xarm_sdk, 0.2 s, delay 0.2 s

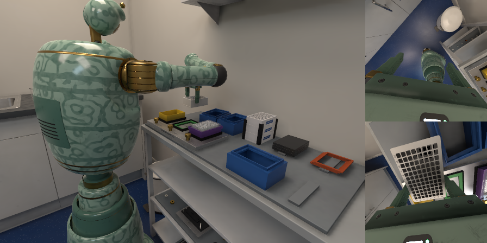R 541 -171 148, 2 0 -100, -41 -91 -1, 81. L 380 345 219, 0 0 -100, 29 -96 0, 110. Base. Camera -432 -717 400, 80 50 -33, 53 -85 1
right.set_servo_cartesian([540.6, -170.7, 147.5, -179.3, -1.1, -24.3])
right.set_gripper_position(627)
left.set_servo_cartesian([380.3, 345.1, 218.5, -179.9, -0.2, 16.7])
left.set_gripper_position(850)
base.move(0.0, 0.0, 0.0)

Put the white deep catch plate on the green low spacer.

right.set_servo_cartesian([440.2, -195.5, 146.0, -179.7, -0.2, -21.5])
right.set_gripper_position(524)
left.set_servo_cartesian([380.2, 345.3, 218.6, -179.9, -0.3, 16.7])
base.move(0.0, 0.1, 0.0)
